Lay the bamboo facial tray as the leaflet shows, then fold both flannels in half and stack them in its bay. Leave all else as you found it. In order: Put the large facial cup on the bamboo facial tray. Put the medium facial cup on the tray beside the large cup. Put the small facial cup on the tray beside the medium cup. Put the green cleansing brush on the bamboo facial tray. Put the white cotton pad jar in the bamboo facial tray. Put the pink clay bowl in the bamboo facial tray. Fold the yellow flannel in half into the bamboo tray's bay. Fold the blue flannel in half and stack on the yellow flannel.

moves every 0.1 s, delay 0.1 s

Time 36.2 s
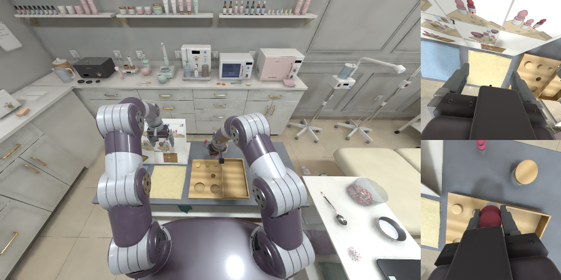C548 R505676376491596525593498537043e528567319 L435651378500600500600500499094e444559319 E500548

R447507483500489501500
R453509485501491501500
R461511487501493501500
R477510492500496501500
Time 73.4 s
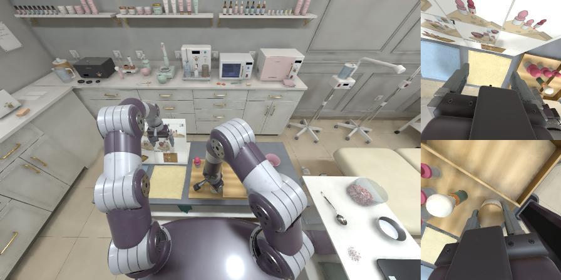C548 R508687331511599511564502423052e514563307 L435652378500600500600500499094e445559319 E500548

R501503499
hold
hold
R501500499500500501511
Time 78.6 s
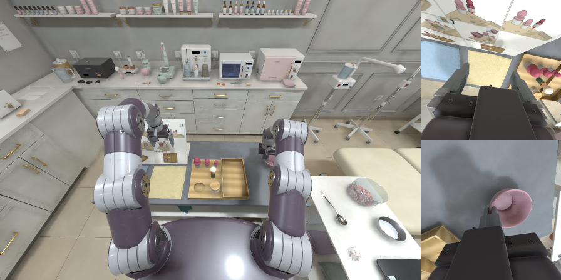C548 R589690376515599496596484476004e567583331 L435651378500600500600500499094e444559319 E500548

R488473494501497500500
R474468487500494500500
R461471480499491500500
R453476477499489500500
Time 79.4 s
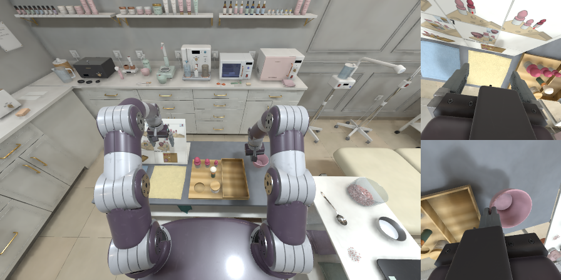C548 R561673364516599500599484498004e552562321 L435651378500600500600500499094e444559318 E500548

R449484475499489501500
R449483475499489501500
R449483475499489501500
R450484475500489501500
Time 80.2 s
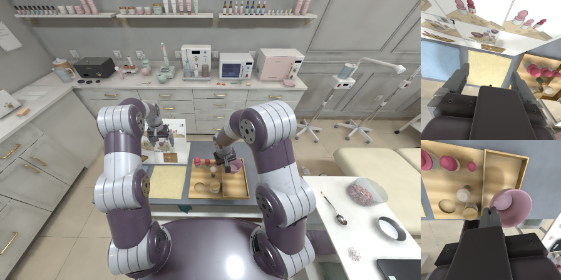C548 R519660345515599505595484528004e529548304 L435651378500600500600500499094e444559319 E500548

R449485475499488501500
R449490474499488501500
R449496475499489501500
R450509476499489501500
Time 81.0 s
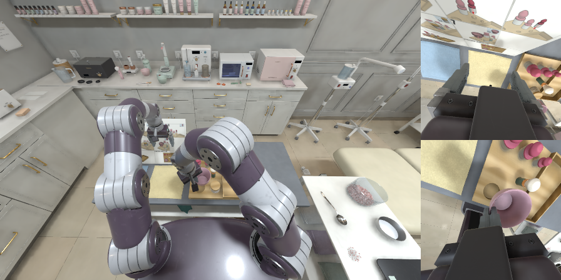C548 R481666328512599508581485557004e508552294 L436652379500600500600500499094e445560319 E500548

R493542496500492501500
R498527498
R500512499
R501503499
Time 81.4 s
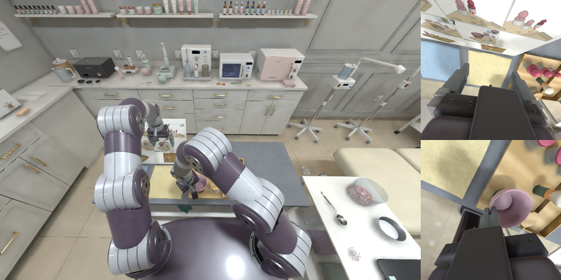C548 R478681326511599509576486564004e499563298 L436652378500600500600500499094e445560319 E500548

hold
hold
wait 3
R502499499
hold
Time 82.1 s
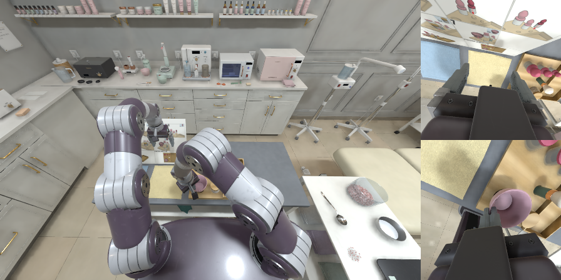C548 R478681326511599509576486564004e499564299 L436652378500600500600500499094e445560319 E500548

hold
hold
R502501499501499499500
R502503500
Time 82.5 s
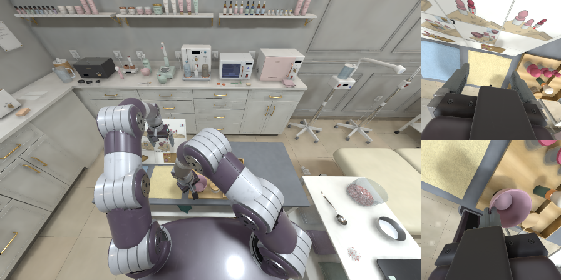C548 R478681326511599509576486564004e499564299 L436652378500600500600500499094e445560319 E500548

R502505500501500499500
R502505499
R501506499
R500507499
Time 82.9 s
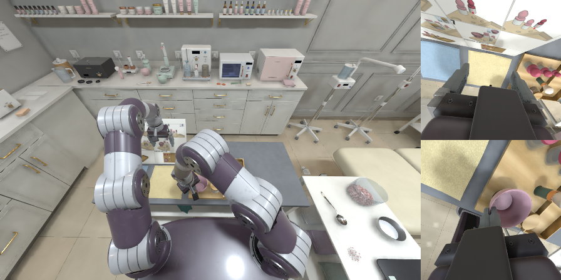C548 R479683326512599510575484564004e498565299 L436652378500600500600500499094e445559319 E500548

R501508499
R501507499
R501505499
R501503499
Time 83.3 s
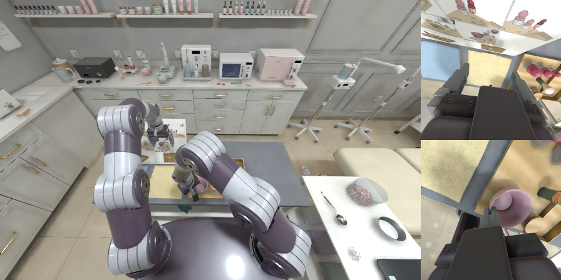C548 R479687326512599510575484564004e497568300 L436652378500600500600500499094e445559319 E500548

R501501499
hold
hold
R501501499500500501516 L510504496
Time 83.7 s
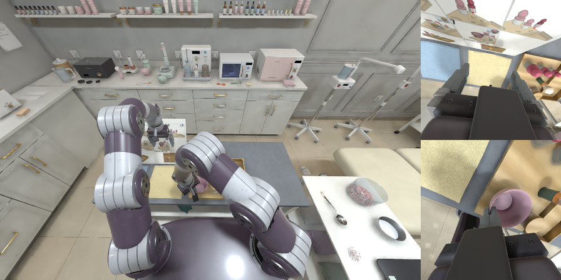C548 R479687327512599510575484564004e496568301 L436652379500600500600500499094e445560319 E500548

R501499499 L518509493500498500500
R500488498500502501500 L522512491500492500500
R498475498500504502500 L523512491500487500500
R495469500499509506500 L523511491500484500500
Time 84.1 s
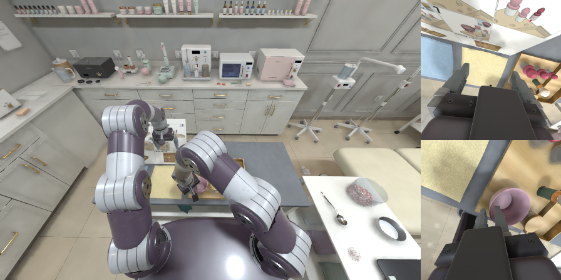C548 R478684326512599510576485563020e497567300 L442656376500600500600500506094e447559319 E500548

R494469503499514508500 L523511490500484500484
R493469504498517509500 L522511491500484500500
R493469505498516509520 L521511492500485500461
R493472504499512507500 L519510492500489500500
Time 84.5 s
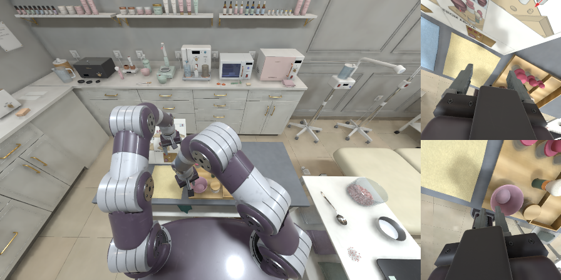C548 R475672328502600507589495546026e503558297 L451661373500600500596500529063e452560319 E500548

R496478503499508505500 L516508494500494500500
R498487501 L509504496
hold
L501499499
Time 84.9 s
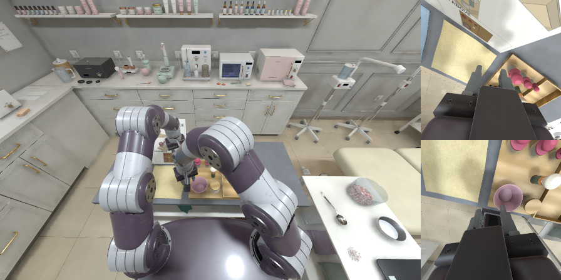C548 R473664329496600506593501537040e508553295 L456664371500600500593500537040e455561319 E500548

R500500499
hold
hold
L502498498
hold
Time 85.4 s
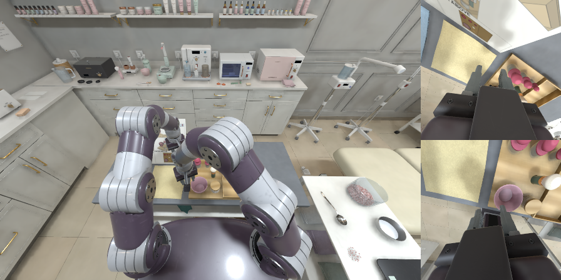C548 R473664329497600506593501537040e508553295 L456664371500600500593500537040e455560319 E500548

hold
hold
B499502498
B497509493
B493520484
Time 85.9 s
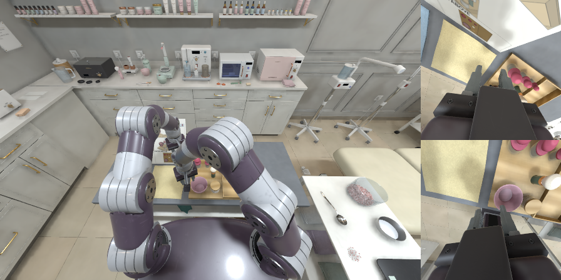C548 R473664329496600506593501538040e508553295 L456664371500600500593500537040e455560319 E500548

B490531474
B486542465
L497499498 B484551458
B482557453
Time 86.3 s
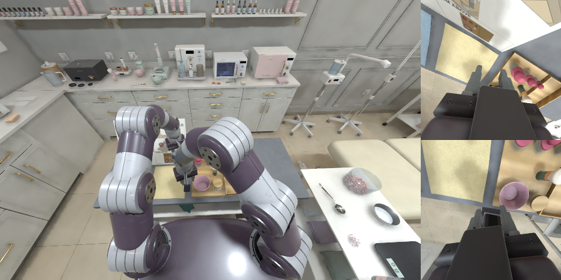C548 R472664329496600506593501538040e507553295 L456664370500600500593501537040e454560318 E500548

B481561449
B479565446
B480565446
B480563448
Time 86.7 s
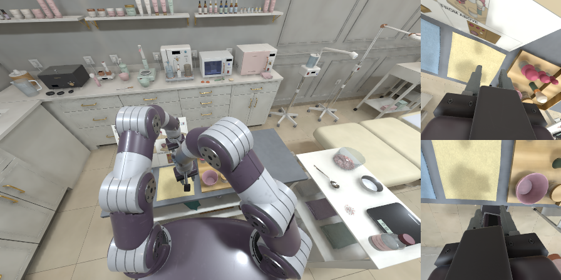C548 R473664329496600506593501538040e505553294 L457664371500600500593500537040e453560319 E500548

B482558452
B484551458
B486543465
B489533472
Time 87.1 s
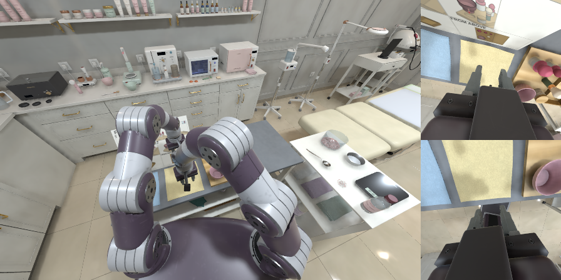C548 R474664330497600506593501538040e509553296 L457664371500600500593500537040e457560320 E500548

B492522481
B496511491
hold
hold
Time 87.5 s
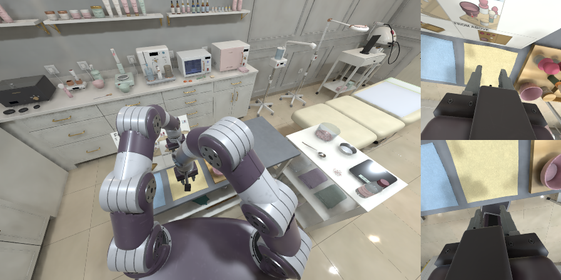C548 R474664329497600506593501537040e510553296 L458664371500600500593500537040e457560319 E500548

hold
hold
hold
hold
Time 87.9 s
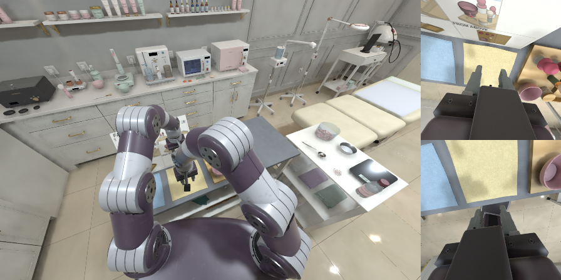C548 R473664329496600506593501538040e508553295 L456664371500600500593500537040e455560319 E500548

hold
hold
R501512499499500500500 L501511500
R500525499498500499500 L500525500
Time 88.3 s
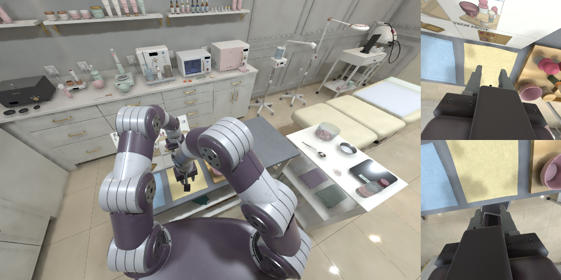C548 R473664329497600506593501538040e508553295 L457664371500600500593500537040e455560319 E500548

R500538499498500499500 L499539501
R499546500497501499500 L499545503
R500550499497501499500 L499549502
R500548498498501499500 L500548501
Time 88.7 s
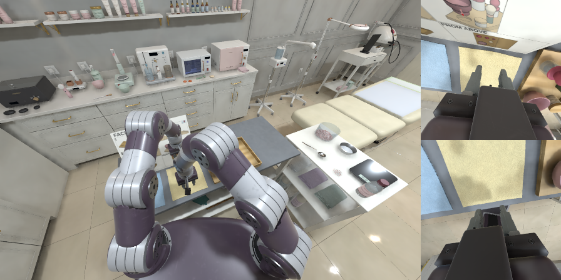C548 R473679329498600502593501537040e502563302 L456678372500600499593500537040e455569326 E500548

R501540498499500499500 L500540499
R501530499 L500530498
R501520499 L501520499
R501513499 L501513500
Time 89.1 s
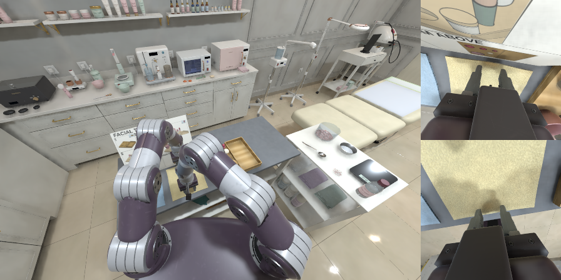C548 R473696329501600500593500537040e496577307 L456696372500600499593500537040e455582331 E500548

R500506499 L501506499
R501502499
hold
hold
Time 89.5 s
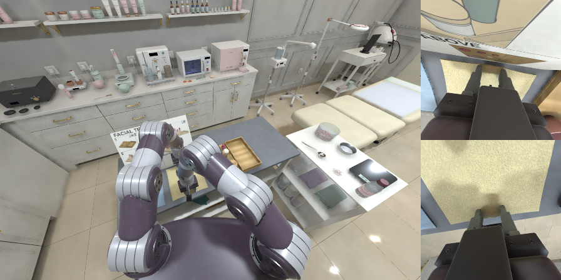C548 R472699329500600500593500537040e495579309 L456699373500600500593500537040e455584333 E500548

R501502498500500500490 L501502498500500500490
R501502498500500500490 L501502498500500500490
R501502499500500500490 L501502498500500500490
R501502499499500500490 L501501499500500500490
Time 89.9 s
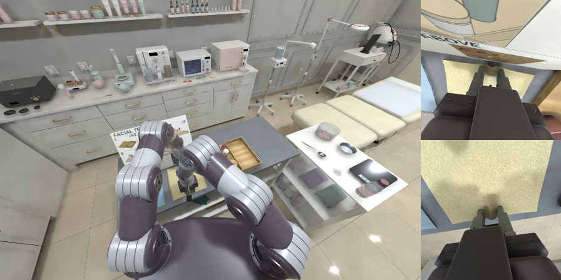C548 R472699329500600501593500537022e495579308 L456699372500600500593500537022e455584333 E500548

R501502499499500500490 L501502498500500500490
R501502498500500500490 L501502498500500500490
R501502498500500500494 L501501498499500500490
R501502499500500500494 L500502499499500500494
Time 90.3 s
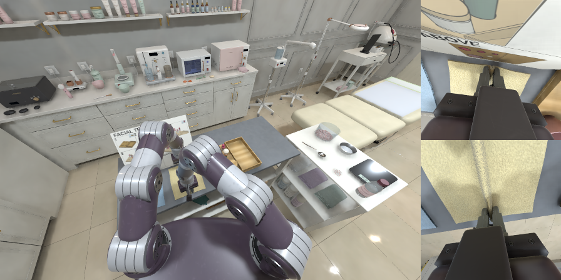C548 R472699329500600500593500537006e495579308 L456699372500600501593500537012e455584333 E500548

L500502499500500500494
hold
hold
R501502499500500500490
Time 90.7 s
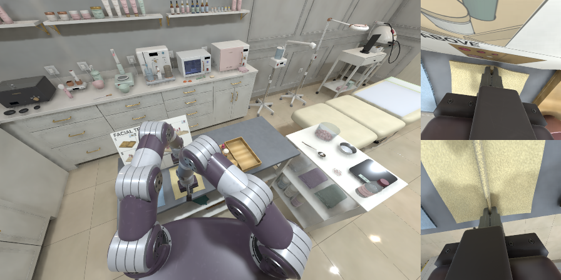C548 R472699329500600500593500537006e495579308 L456699373500600501593500537005e455584333 E500548

L500501499500500500490
hold
hold
R501491499 L501491499
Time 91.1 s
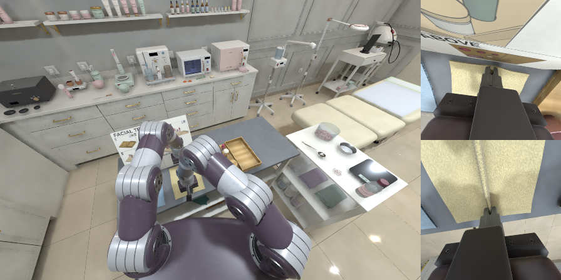C548 R472699329500600500593500537004e495579308 L456699373500600500593500537004e455584333 E500548

R501480499 L501479499
R501466499501500501500 L501466499
R502457499502500501500 L502456499500500501500
R503449500502499501500 L503448501501499501500
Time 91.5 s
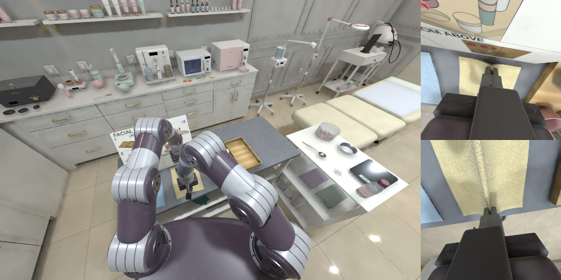C548 R473690329499600501593501537004e498573305 L456689372500600501593500537004e455578329 E500548

R505445503502499501500 L504444503501499501500
R508443507503499501500 L506444506501499501500
R511444510504499501500 L509445508501499501500
R513445512505499501500 L511446510502499501500
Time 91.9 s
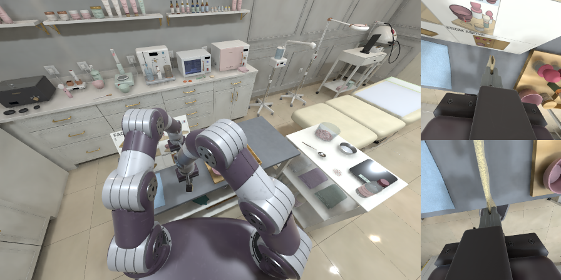C548 R475667331496600506592501538004e507557299 L458667374499600503593500538004e456564322 E500548

R514447512505499501500 L512448511502499501500
R513455510503499501500 L510457509501499501500
R510467508502499500500 L508468506501499501500
R505482505 L504482504
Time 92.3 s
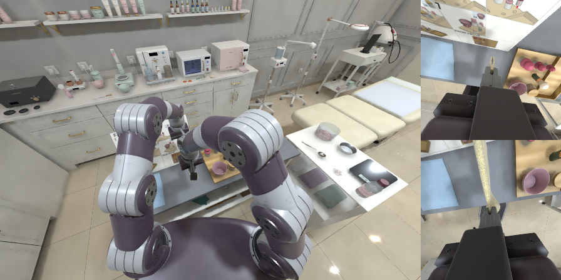C548 R479649336494599511592501539004e518545291 L461649378498600505592500539004e458556316 E500548

R502494501501500500500
L500499500
R500499499
hold
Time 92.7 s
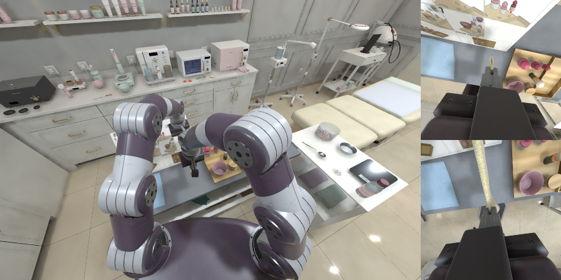C548 R480645337494599512592500540004e520544290 L462645379497600506592500539004e458555315 E500548

hold
hold
R500499499
hold
hold
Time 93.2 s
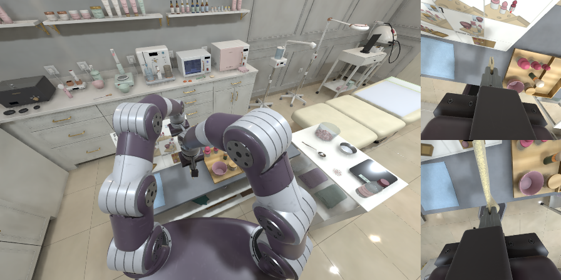C548 R480645337494599512592500540004e520544290 L462645379497600506592500539004e458555315 E500548

hold
hold
B501497500
B505490500
B509479499
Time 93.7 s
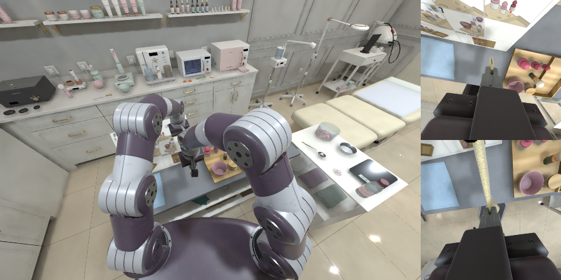C548 R480645337494599513592500540004e520544290 L462645379497600506592500539004e459555315 E500548

B514468499
B518458499
B522450498
B524444498
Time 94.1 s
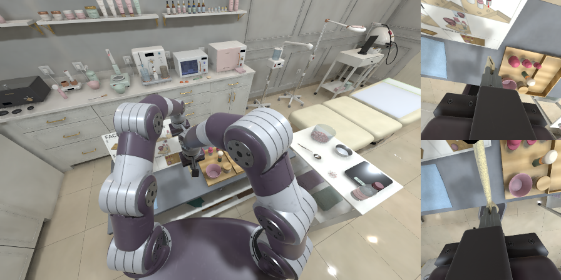C548 R481645337494599513592500540004e522544290 L463645379497600506592500539004e460555315 E500548

B526440498
R499499498 B527437498
B527438498
B527439498
